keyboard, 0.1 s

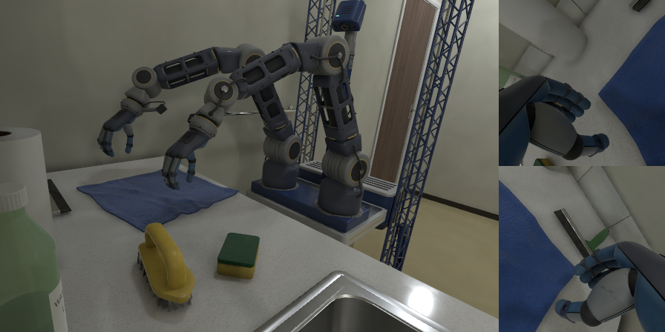R -354 233 809, 1 100 0, -62 1 -78, 35, tips 13 16 104, 18 64 105, 3 63 105, -10 64 102. L -139 240 625, 1 100 0, 63 0 78, 36, tips 13 -15 104, 18 -63 105, 3 -64 105, -10 -64 102. Camera 1245, 2 30 95, 100 -7 0

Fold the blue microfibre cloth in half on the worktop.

R> a13 f10 s11 L> a14 f9 s8
